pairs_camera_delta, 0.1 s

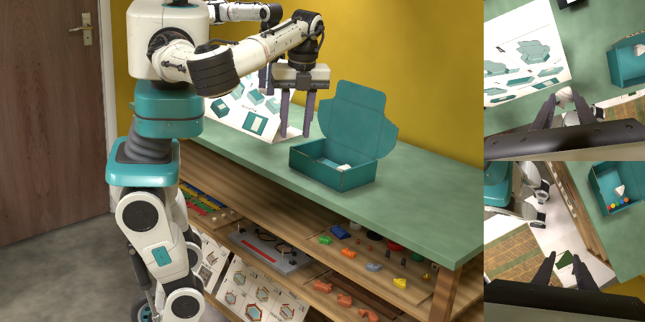R 127 -71 1332, -5 88 48, 99 0 11, 43. L 84 -245 1892, -4 91 41, 51 38 -78, 43. Base. Camera 722, 4 -92 -40

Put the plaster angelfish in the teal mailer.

R: position x=+0 y=+0 z=+0 rotation rx=+0.1 ry=+0.0 rz=+0.0 | L: position x=+40 y=+33 z=-42 rotation rx=+0.7 ry=+0.1 rz=-2.6 grip=-6 | base forward=+0 left=+0 turn_left=+0.0
